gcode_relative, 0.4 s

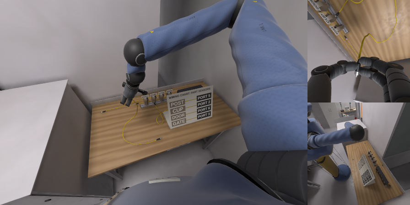R 639 4 356, 43 22 -88, -80 54 -26, 3, tips 0 -15 159, 15 10 161, -15 12 161. Base. Head -15 48. Camera 133 -25 848, 64 -17 -75, -26 -97 0

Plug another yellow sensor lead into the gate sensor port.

G91 G1 X35.5 Y-88.2 Z-9.4 A-2.2 B4.3 C-10.9 S0.0
M100 (thumb) 0.0 1.5 -1.7
M100 (middle) 0.0 -1.8 0.1
